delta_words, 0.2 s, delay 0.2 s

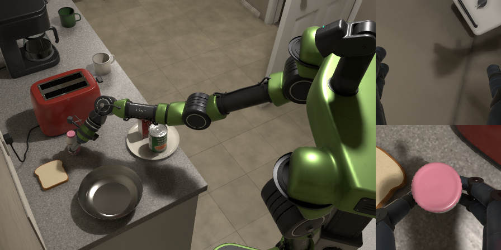R -377 1249 979, -56 82 14, 24 0 97, 33, tips 0 -25 145, 12 26 146, -12 25 146. L 45 1306 307, -40 88 -26, 90 33 -28, 126, tips 0 75 145, 12 -74 147, -12 -74 147. Camera 2216, 4 75 66, 100 -6 0

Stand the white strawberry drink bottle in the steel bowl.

R right 9 up 41 near 7 ccw 1 close 15t500510497i500491498m500492498 L right 0 tipaway 0
